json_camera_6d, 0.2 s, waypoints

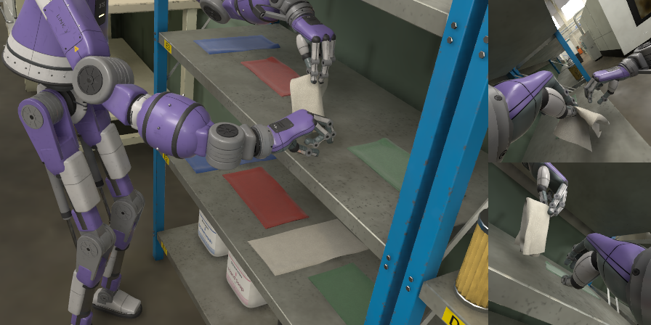R 156 -38 1171, 68 41 61, 62 -76 -18, 22, tips 15 28 124, 24 66 126, 6 65 126, -10 40 66. L 156 -183 1225, 12 98 13, -44 -7 89, 0, tips 15 -38 126, 25 -49 125, 6 -49 126, -10 -43 55. Camera 1549, 9 -85 -51
{"right": {"position": [0.156, -0.038, 1.171], "rotation": [-0.394, -0.502, 0.770, 0.621, -0.763, -0.179], "gripper": 0.022, "thumb": [0.015, 0.028, 0.124], "index": [0.024, 0.066, 0.126], "middle": [0.006, 0.065, 0.126], "ring": [-0.010, 0.040, 0.066]}, "left": {"position": [0.156, -0.183, 1.225], "rotation": [-0.888, 0.170, -0.427, -0.443, -0.067, 0.894], "gripper": 0.000, "thumb": [0.015, -0.038, 0.126], "index": [0.025, -0.049, 0.125], "middle": [0.006, -0.049, 0.126], "ring": [-0.010, -0.043, 0.055]}}

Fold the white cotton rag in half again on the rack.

{"right": {"position": [0.156, -0.038, 1.171], "rotation": [-0.394, -0.502, 0.770, 0.621, -0.763, -0.179], "gripper": 0.023, "thumb": [0.015, 0.027, 0.125], "index": [0.024, 0.066, 0.126], "middle": [0.006, 0.065, 0.126], "ring": [-0.010, 0.040, 0.066]}, "left": {"position": [0.156, -0.184, 1.225], "rotation": [-0.888, 0.170, -0.427, -0.443, -0.067, 0.894], "gripper": 0.000, "thumb": [0.020, -0.079, 0.105], "index": [0.018, -0.031, 0.117], "middle": [0.004, -0.031, 0.115], "ring": [-0.010, -0.043, 0.056]}}
